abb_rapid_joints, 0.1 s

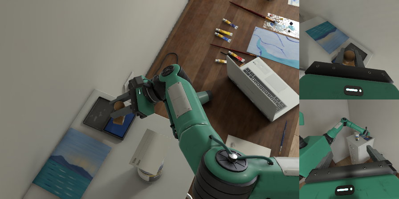R joints 72 30 -21 106 -53 83 -21, 459 -95 477, -26 93 -26, 96 28 3, 110. L joints -49 108 24 94 -137 76 112, 554 742 95, 18 81 -56, 98 -22 -1, 30. Torso joints 942. Camera 59 837 981, 48 -20 -86, -34 -94 2
T_ROB_R: MoveAbsJ [71.8,29.9,-20.8,106.0,-52.8,83.3,-21.1], vmax, fine, tool0;
T_ROB_R: g_MoveTo 110.0;
T_ROB_L: MoveAbsJ [-48.7,108.3,24.1,94.3,-137.5,75.7,112.1], vmax, fine, tool0;
T_ROB_L: g_MoveTo 30.2;
Set_torso [941.9];

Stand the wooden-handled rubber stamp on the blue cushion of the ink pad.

T_ROB_R: MoveAbsJ [71.8,29.9,-20.8,106.1,-52.8,83.3,-21.1], vmax, fine, tool0;
T_ROB_L: MoveAbsJ [-50.2,109.6,22.5,93.6,-137.1,73.6,114.6], vmax, fine, tool0;
T_ROB_L: g_MoveTo 22.5;
